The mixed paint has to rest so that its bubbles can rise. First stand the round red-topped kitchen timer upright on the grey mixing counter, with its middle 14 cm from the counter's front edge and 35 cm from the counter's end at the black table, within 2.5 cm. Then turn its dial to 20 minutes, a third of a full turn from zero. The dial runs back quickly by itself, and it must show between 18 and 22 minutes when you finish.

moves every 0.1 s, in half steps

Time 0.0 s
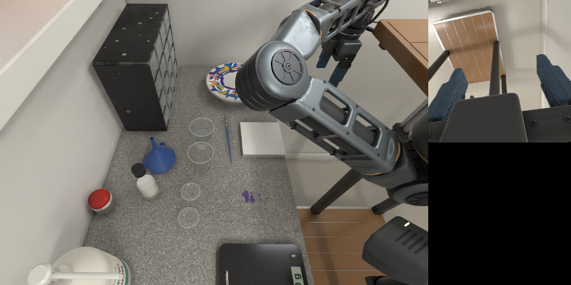C554 R591601386500600500502500600094e527556325

R503498500500500500494
R481500491500500503500
R449504478
R423506466501500506500
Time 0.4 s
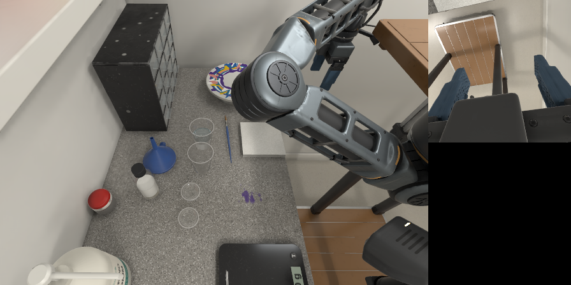C554 R583602383499600500502500600088e525558320

R407508462501500508500
R401508460501500508500
R397510457499500509500
R399510456499500509500
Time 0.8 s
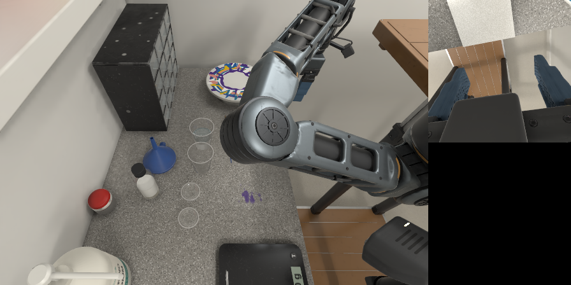C554 R560605375493600500502500600088e520566302

R399508456500500510500e500514411
R400508457500500510500e512498409
R400506457500498510500e509510420
R397508455499498509500e509518427
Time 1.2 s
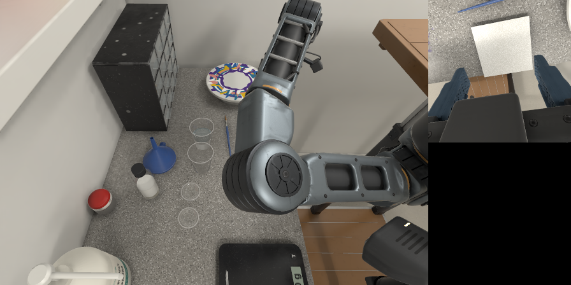C554 R538607365487599501501500600088e521570283

R400506454499500509500e512514432
R403506454500500510500e509526440
R401506453500500510500e498556452
R402504451500500510500e493574465
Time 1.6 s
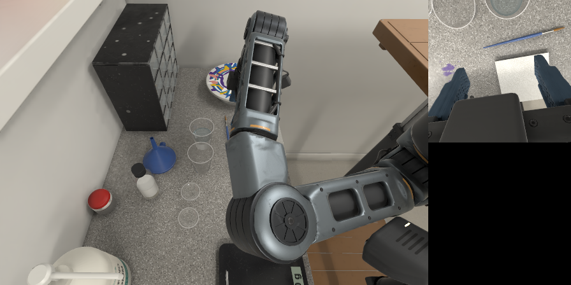C554 R515609354481598501501500600088e522577270

R404504452499500509500e494572471
R405504450499500509500e499558474
R403504449500500510500e503552472
R404504448500500510500e505544476
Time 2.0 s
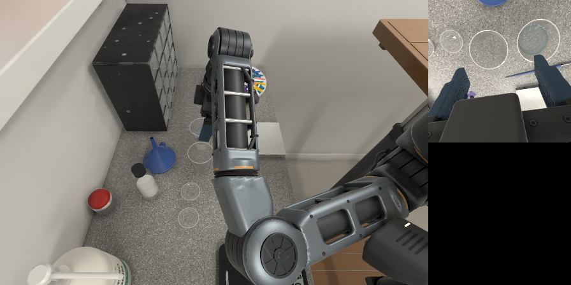C554 R494611343475597501502499600088e522591263

R404502448499498509500e504542481
R406500446499498509500
R407500444500500510500e505522486
R405500443500500510500e505528486
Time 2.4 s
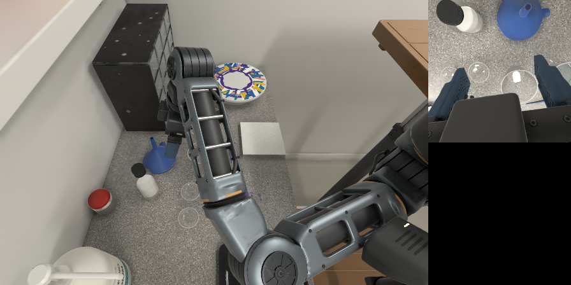C554 R472612331470595501501499600088e523598259

R405498443500500510500e502522494
R408498443497500510500e503506492
R408500443499500512500e502506497
R407504444500500510500e501506498
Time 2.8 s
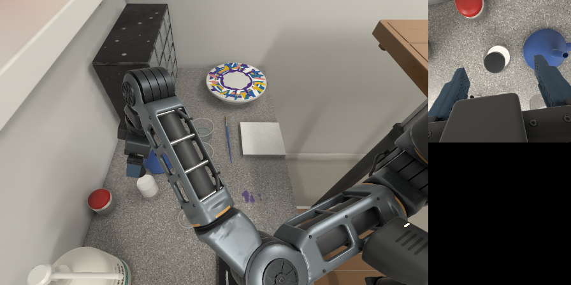C554 R451613318464593501501500600088e524600257

R407514447500500510500e500502500
R411526455e495498504
R419550461499500504500
R428570473499500504500
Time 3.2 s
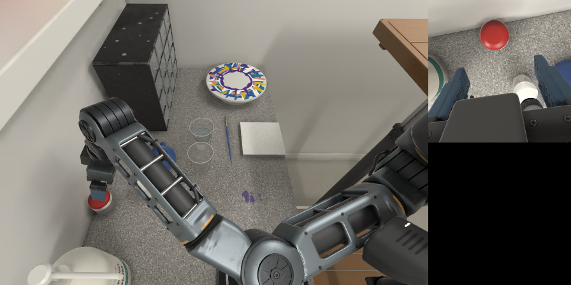C554 R432621307460592501501500600088e523602259

R443586486
R458586497
R472576502
R485550507
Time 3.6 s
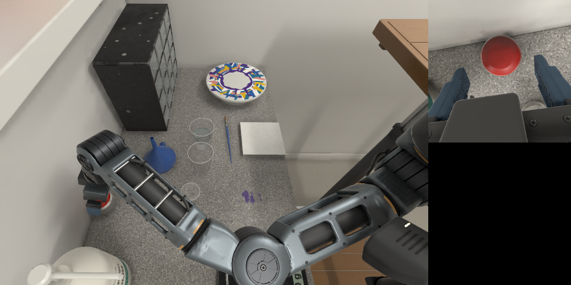C554 R423639306460592501501500600088e522611262

R496518505
R500500503
hold
hold
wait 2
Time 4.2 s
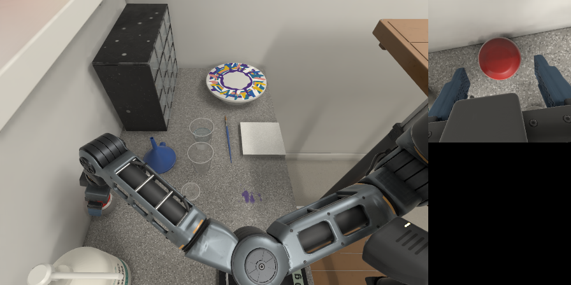C554 R423641306459591501501500600088e522613263

R503492502
Re498490499
R503494502
hold
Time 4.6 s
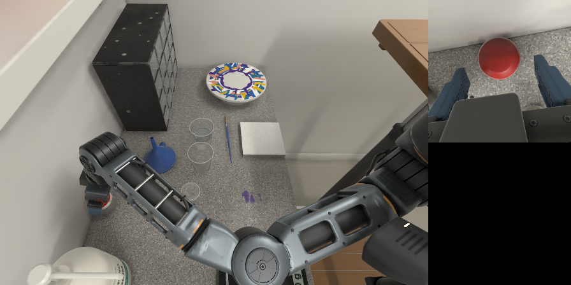C554 R423640306459591501501500600088e522612263

hold
R493514500500508500494
R487532498498516499500
R486540499498516499500
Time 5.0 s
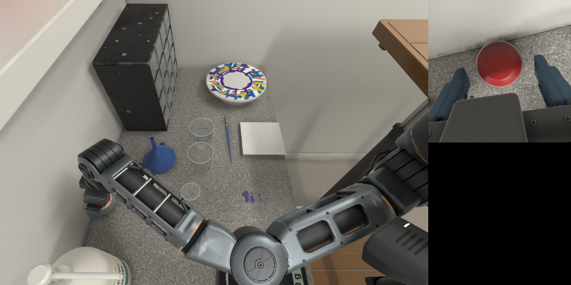C554 R421645306460592503509500600088e522614263

R487538501500512500504
R492534501500508500500
R494526501
R497512500
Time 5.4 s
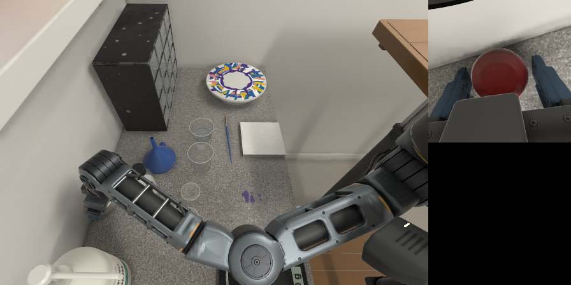C554 R419652306460592505513500599082e521617265

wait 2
R503496502500500500460
R503496502500500500460
R502496501500500500460
hold
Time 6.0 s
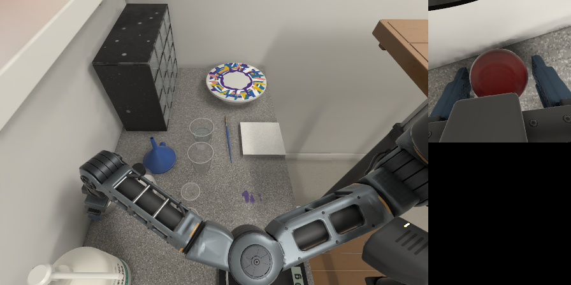C554 R418653306460592505513500599079e521618265

R502496501500500500461
hold
hold
hold
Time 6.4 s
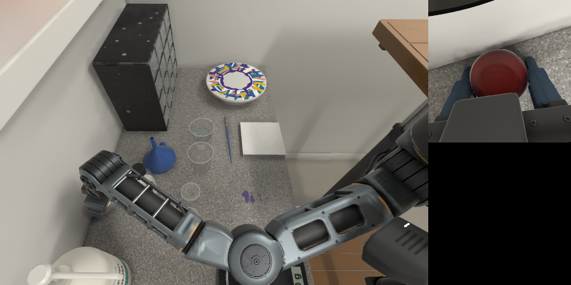C554 R418653306460592505513500599065e521618265

R504494498
R509488491
R513484485
R510486490
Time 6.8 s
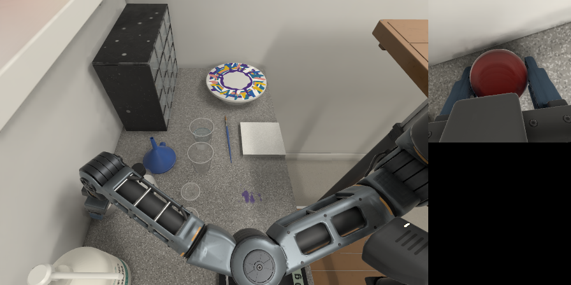C554 R420651304460592505513500599065e522618263

R505490496
hold
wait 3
R503496500
hold
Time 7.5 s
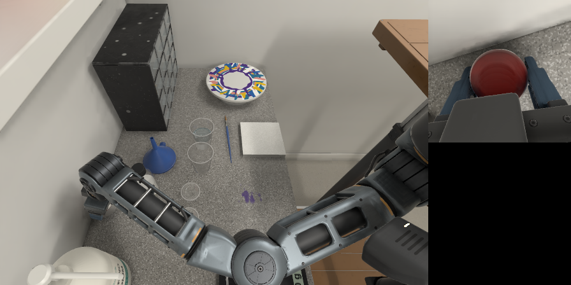C554 R420651304460592505513500599065e522618263

hold
hold
R502494501
R502486501e501486498
R502476501e502474497
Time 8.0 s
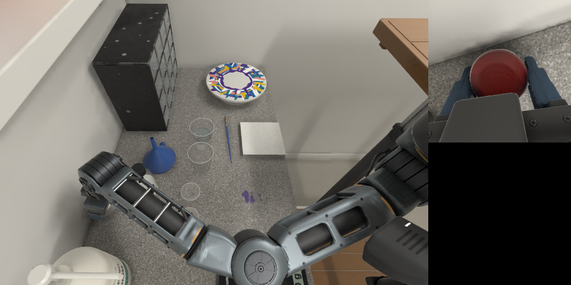C554 R420650304460592505513500599065e523617262

R503464500e501468498
R503456500e500464500
R502448501e499460502
R502458501e500468503
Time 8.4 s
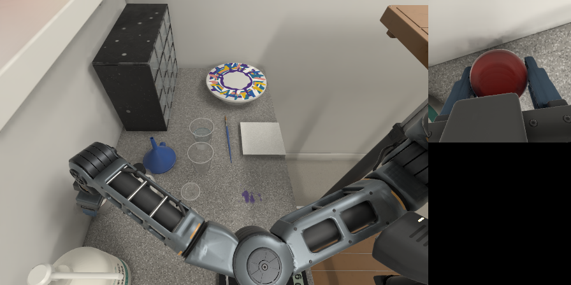C554 R420640304460592505514500599065e522608262

R502460501e500466503
R502456501e503460500
R502452501e500456500
R503462500e500466500
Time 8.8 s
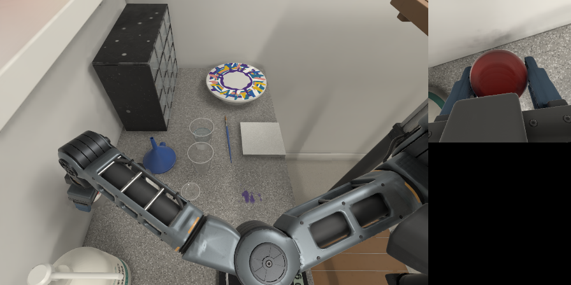C554 R420632304460592505513500599065e522600262

R503464500e503470500
R503456502e502464501
R503454502e500458500
R502462501e502466501
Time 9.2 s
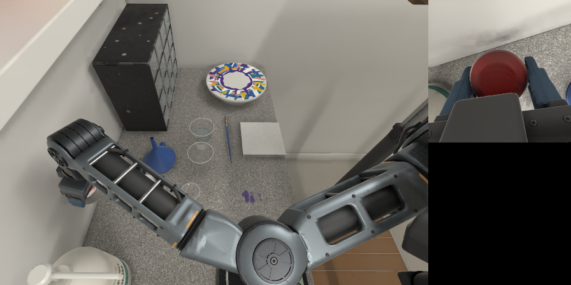C554 R420624304460592505513500599065e522592262

R500460500e500464503
R502454501e502460501
R504452501e500458500
R503454500e501458498
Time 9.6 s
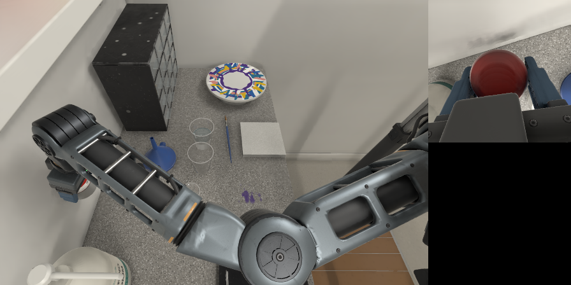C554 R420615304460592505513500599065e522584262

R502458501e499460502
R502460501e500466503
R503456502e502464501
R503456502e500460500
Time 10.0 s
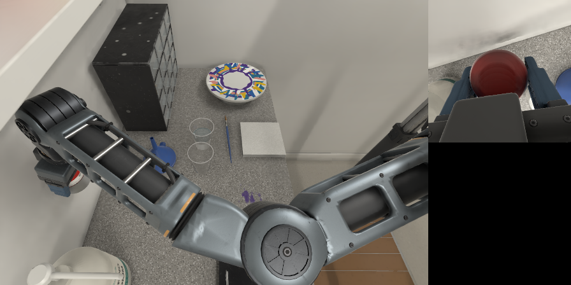C554 R420607304460592505513500599065e522575262

R502458501e500462500
R503468500e499470502
R503464500e503468500
R502462501e502464501
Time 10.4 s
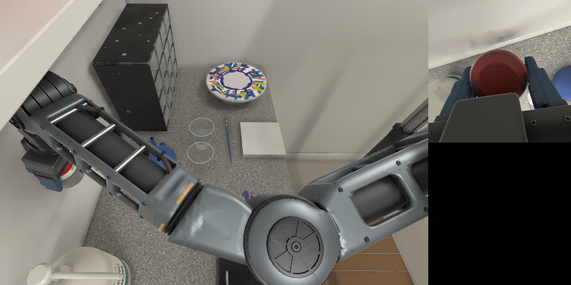C554 R420599303460592505513500599065e522567262

R502468501e503466500
R503480502
hold
hold
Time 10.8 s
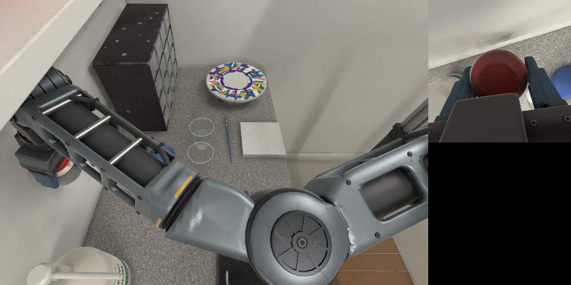C554 R420597304461592505513500599065e523563262

hold
hold
R509494501499498502500
R538504505500494503500
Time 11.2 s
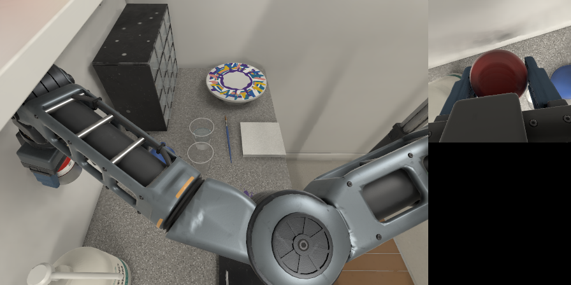C554 R422597304460591504512501599065e523563262

R572514510500492503500
R592520513502490501500
R598522515501488498500e540540452
R599526513501488498500e538536458
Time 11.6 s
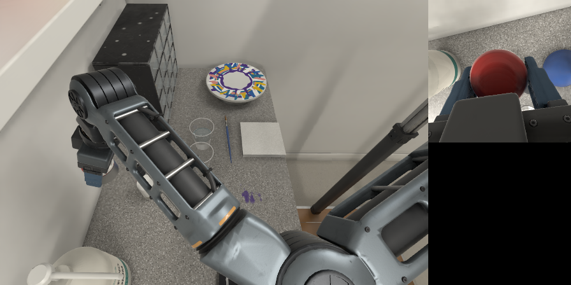C554 R441602306458591501504500600065e531573251

R602528513500488500500e540542462
R602530513501488498500e540546469
R601530511501488498500e539562484
R602532510501488498500e545594503
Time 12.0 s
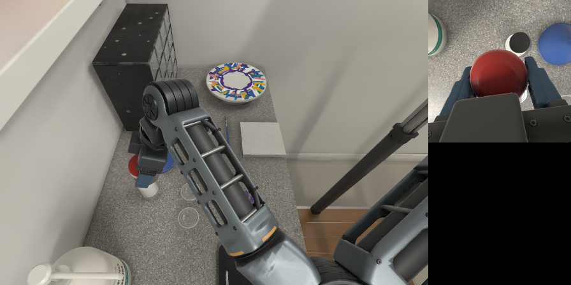C554 R463610308458591498495500600065e540584244

R599534510500488500500e545588506
R600536509498488499500e546566499
R597536506500488497500e545552493
R597540506501488498500e545538486
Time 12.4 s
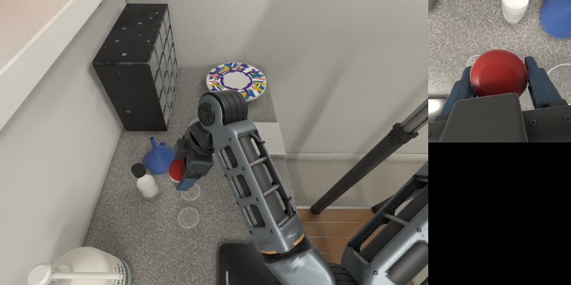C554 R484619310459591494486500599065e550600244

R600542506500486500500e546530481
R596540504498486499500e540520479
R595542505500488497500e540518479
R598542505501488498500e540516479
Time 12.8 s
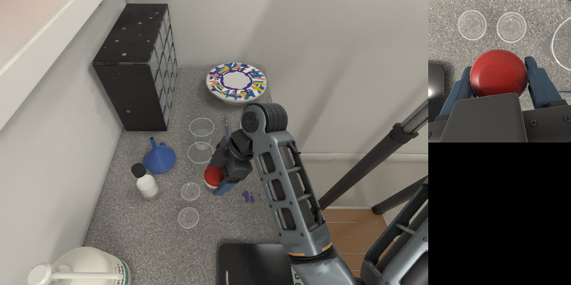C554 R505629311459591490476500597065e560605239

R598542505500488500500e542522486
R594546504500488500500e540520489
R585552505501488498500e535514489
R569566503500488497500e531510488
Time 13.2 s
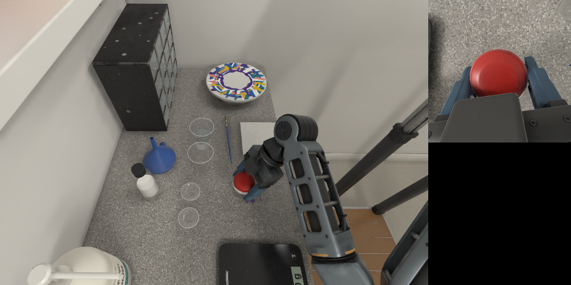C554 R524641311460591487467499594065e569609236

R550574502498490499500e532514494
R527564500500494500500e528514496
R512544501500496500515
R504522501
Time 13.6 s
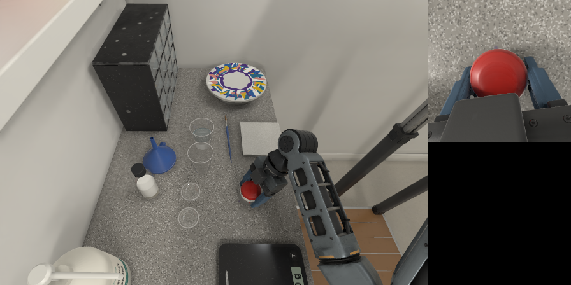C554 R529653311461591484463500593065e575612235

hold
hold
hold
hold
